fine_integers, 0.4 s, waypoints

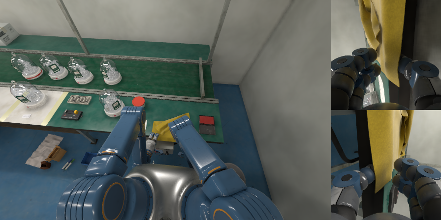R 385 -113 7, 93 21 -31, 32 0 95, 21, tips 0 -22 117, 15 21 118, -15 22 117. L 385 110 7, 93 -21 -31, -31 0 -95, 20, tips 0 22 117, 15 -22 118, -15 -19 118. Camera 52 7 849, 56 6 -83, 10 -99 0
38472,-11313,657,13664,15908,12232,2056,0,-2185,11711,1503,2089,11791,-1527,2173,11749,38470,11029,718,-13604,15868,-12212,2001,0,2230,11746,1515,-2166,11760,-1485,-1896,11812

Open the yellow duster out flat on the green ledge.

38341,-11226,851,13646,15894,12247,1152,0,-2092,11579,1503,1047,11910,-1527,1380,11762,38359,11012,1031,-13586,15850,-12232,1085,0,2169,11591,1515,-1320,11725,-1485,-839,11978
